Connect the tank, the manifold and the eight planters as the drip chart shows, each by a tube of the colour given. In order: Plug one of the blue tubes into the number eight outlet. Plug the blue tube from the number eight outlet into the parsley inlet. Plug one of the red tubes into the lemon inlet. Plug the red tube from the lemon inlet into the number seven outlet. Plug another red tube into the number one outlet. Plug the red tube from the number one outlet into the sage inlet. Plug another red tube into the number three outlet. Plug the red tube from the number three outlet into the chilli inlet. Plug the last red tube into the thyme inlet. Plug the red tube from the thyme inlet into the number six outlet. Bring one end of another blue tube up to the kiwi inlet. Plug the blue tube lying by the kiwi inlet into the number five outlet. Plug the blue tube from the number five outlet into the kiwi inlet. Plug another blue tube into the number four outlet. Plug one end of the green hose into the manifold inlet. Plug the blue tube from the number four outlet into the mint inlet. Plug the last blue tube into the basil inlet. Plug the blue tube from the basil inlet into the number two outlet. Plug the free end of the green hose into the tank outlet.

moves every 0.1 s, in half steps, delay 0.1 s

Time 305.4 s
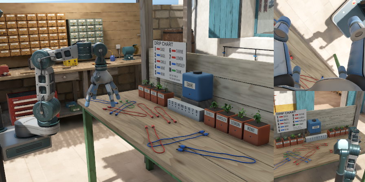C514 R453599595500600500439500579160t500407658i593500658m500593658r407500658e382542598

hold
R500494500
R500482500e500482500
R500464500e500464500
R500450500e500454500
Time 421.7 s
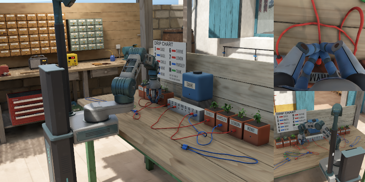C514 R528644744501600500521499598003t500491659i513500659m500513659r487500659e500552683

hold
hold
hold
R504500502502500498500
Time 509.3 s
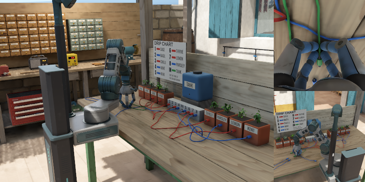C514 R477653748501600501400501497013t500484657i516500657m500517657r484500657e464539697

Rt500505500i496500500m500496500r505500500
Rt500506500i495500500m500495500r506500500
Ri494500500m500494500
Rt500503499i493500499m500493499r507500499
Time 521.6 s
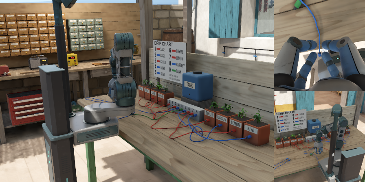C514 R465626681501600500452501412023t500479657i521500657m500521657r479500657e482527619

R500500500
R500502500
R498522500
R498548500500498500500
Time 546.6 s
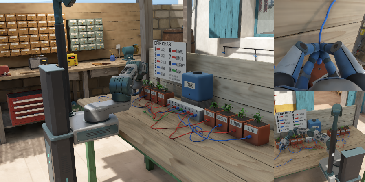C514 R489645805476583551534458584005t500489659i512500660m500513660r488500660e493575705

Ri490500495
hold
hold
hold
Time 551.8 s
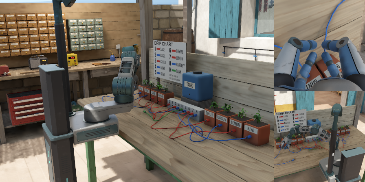C514 R480633790486589543558472576022t500479658i521500658m500521657r478500658e485558693

R457486452469552511500
R457486452469552509500
R459486454471554507500
R459488454472554505500
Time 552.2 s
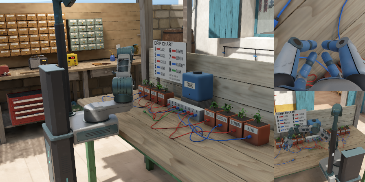C514 R471630779491596527585493553022t500479658i521500658m500521657r479500658e478552691

R459490450474554502500
R459490446474552500500
R460492444476550498500
R462492443480542496500
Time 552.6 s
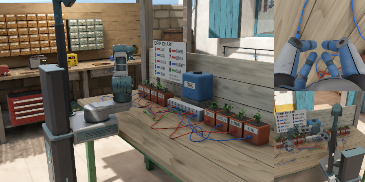C514 R463628768496599511599502516022t500479658i521500658m500521657r479500658e472547691

R464492443485534495500e480490480
R469492451492520499500e490490477
R480494462496508500500
R490496481
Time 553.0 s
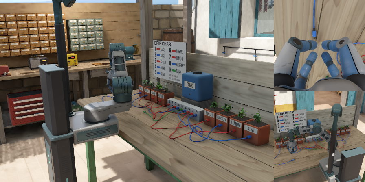C514 R456626756500600501600500491022t500479658i521500658m500521657r479500658e468544686

hold
hold
R500502500
R498504502
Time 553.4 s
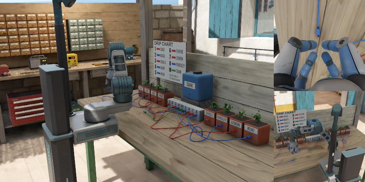C514 R455625754500600500600500490022t500479658i521500658m500521657r479500658e467543684

R487522511
R476544524
R469568535
R467580537
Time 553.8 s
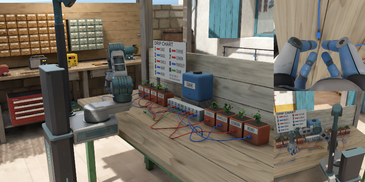C514 R452630756500600500600500490022t500479658i521500658m500521657r479500658e466545688

R472580527500498500500
R479570516
R489554507
R494538503
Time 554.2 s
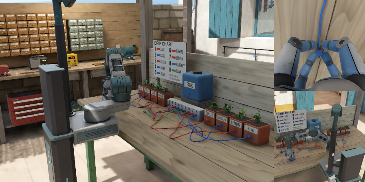C514 R446647762500600499600500491022t500479658i521500658m500521657r479500658e461554698

R498530500
R500528500
R500518500
Rt500505500i495500500m500496500r505500500
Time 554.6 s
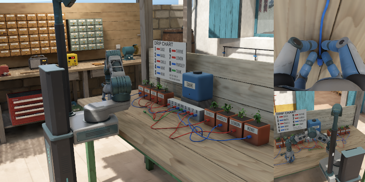C514 R445653763500600500600500491022t500480657i520500657m500521657r479500657e460557700

hold
Rt500505500m500496500
R504514498t500505500i495500500m500496500r505500500
Rt500505500i495500500m500496500
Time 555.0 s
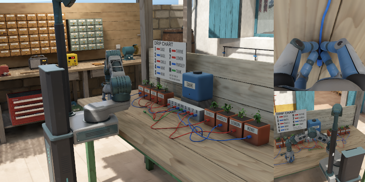C514 R445653763500600500600501491014t500484657i516500657m500518657r483500657e460557700

Rt500505500i495500500m500496500r505500500
Rt500505500i495500500m500495500r505500500
Rt500506500i494500500m500495500r506500500
Rt500507499i493500499m500494499r506500499
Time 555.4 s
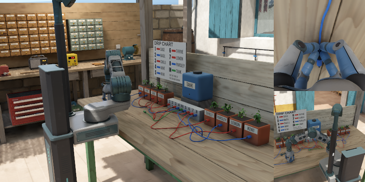C514 R445653763499600501600501491009t500487658i514500658m500515658r486500658e460556699

Rt500503499i492500499m500493499r508500499
Rm500492498r509500498
Rt500505498i495500498m500495498r505500498
R504518498t500509496i490500495m500491495r509500495
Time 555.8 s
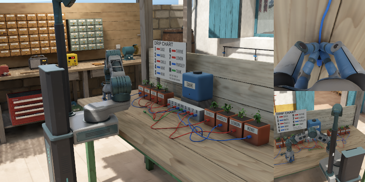C514 R445653763499600501600501491007t500488660i513500660m500514660r487500660e460556699

R504508498
R504496498r510500495
R506484497i490500495
R504470498
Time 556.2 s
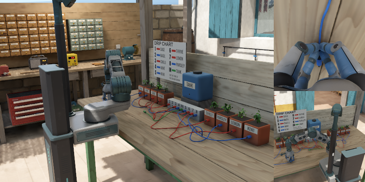C514 R445652763500600500600500491005t500489659i512500660m500513659r487500659e460556699

R502460500
R500458502
R500474502
hold
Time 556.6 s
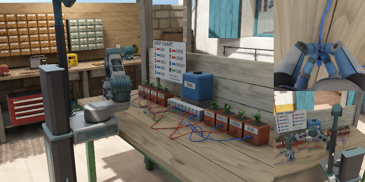C514 R446645763500600500600500491005t500489659i512500660m500513659r487500659e461553697

R500500500
hold
R502498502t500508496i489500494m500490495r510500495
R509484513t500509496r511500495e506508501
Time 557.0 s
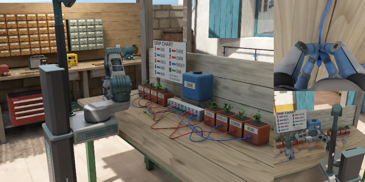C514 R446644763500600500600500491005t500489659i512500660m500513659r487500659e461552697

R522470522500496500500i488500494
R549460511500484498500
R576460495500474498500
R592466473500466498500
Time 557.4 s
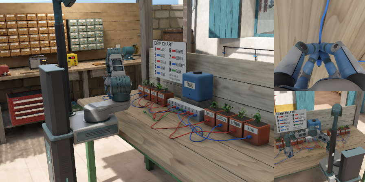C514 R451638766500600500600500496005t500489659i512500660m500513659r488500659e463553698

R594478459500460500500
R588488449500456498500
R583494442500454498500
R582498438500452498500
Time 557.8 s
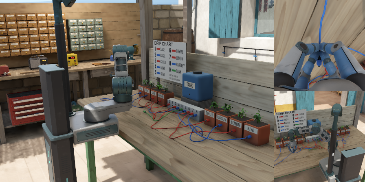C514 R470633758501600501597499525005t500489659i512500660m500513659r488500659e473547689

R582500438500450498500
R580502438500450498500
R578504438498450498500
R578508438498450498500
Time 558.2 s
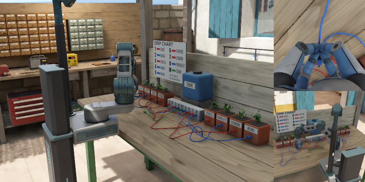C514 R488633745502600502582497557005t500489659i512500660m500513659r488500659e482543676

R578510436498452498500
R580512434498452498500
R580514434500454498500e533502451
R582516432500458498500
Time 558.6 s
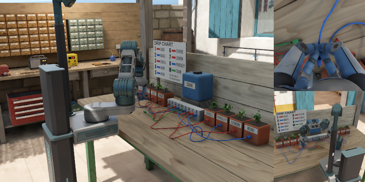C514 R505635731503600502556497583005t500489659i512500660m500513659r488500659e489540666

R582516430498464498500
R582522432498472498500
R582526438500482498500
R577526446500490498500
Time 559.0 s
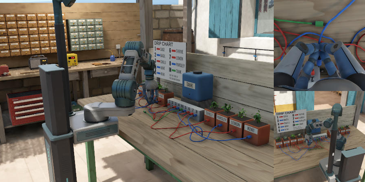C514 R523639717503600502531497595005t500489659i512500659m500513659r488500659e496541657

R569524465
R557518486
R544510500
R522504504
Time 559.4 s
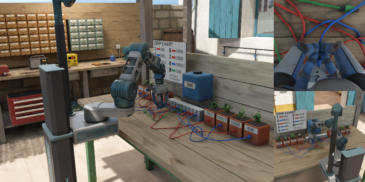C514 R536644709504600502527497596005t500489659i512500659m500513659r488500659e503543654

R506502503
hold
hold
hold
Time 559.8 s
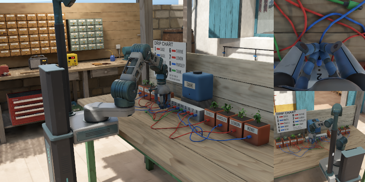C514 R541645710504600502527497596005t500489659i512500659m500513659r488500659e504545655

R510498503497496506500
R521496506493492511500
R521498508495494509500
R513498507
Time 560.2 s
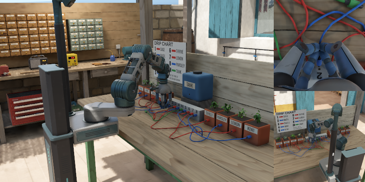C514 R543644710500600500525500597005t500489659i512500659m500513659r488500659e507546657

R509498505
R509500505
R506500503
hold
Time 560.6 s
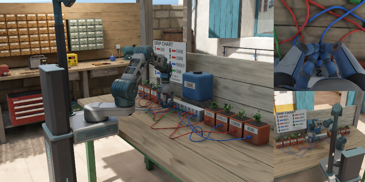C514 R545644712498600499524501597005t500489659i512500659m500513659r488500659e509548659

hold
hold
hold
R504502500502500498500t500510495i487500493m500488494r513500493
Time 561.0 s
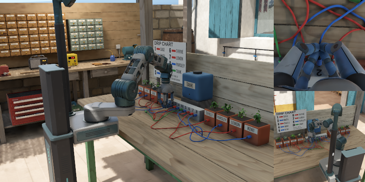C514 R545644712499600499524501597005t500489659i512500659m500513659r488500659e509548659

R506504501503500494500t500513493i482500490m500483491r517500490
R508504503505500491500i481500490r518500490
R513500507505500493500t500513493m500482491r518500490
R517500508503500494500i481500489
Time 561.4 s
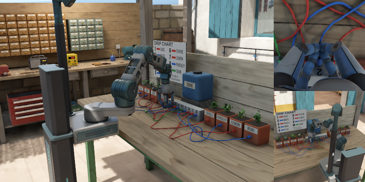C514 R546645712503600502524498597003t500490659i512500660m500513659r488500659e508547658

R517500510503500494500m500483490
R519500512503500494500
R521500510
R517500508m500483491
